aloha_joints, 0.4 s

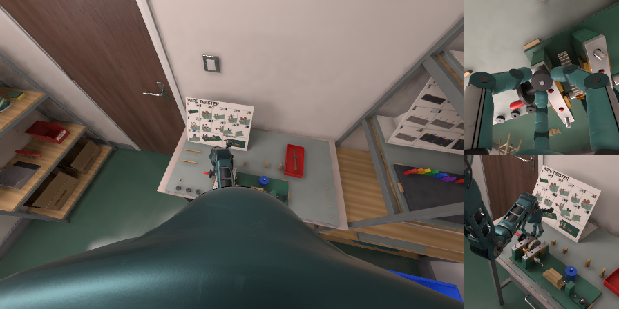R joints -11 6 95 11 -62 163, 470 97 123, 0 0 -100, -90 -44 0, 30, tips 0 -23 151, 20 11 151, -21 12 151. Torso joints 841. Base. Camera 96 5 919, 50 3 -87, 7 -100 0
[-0.196, 0.102, 1.655, 0.192, -1.082, 2.849, 0.20, 0.000, -0.023, 0.151, 0.020, 0.011, 0.151, -0.021, 0.012, 0.151, 0.841, 0.000, 0.000, 0.000]

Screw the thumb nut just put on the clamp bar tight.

[-0.083, 0.202, 1.523, 0.624, -1.409, 2.029, 0.23, 0.000, -0.025, 0.152, 0.022, 0.012, 0.152, -0.022, 0.013, 0.152, 0.841, 0.000, 0.000, 0.000]
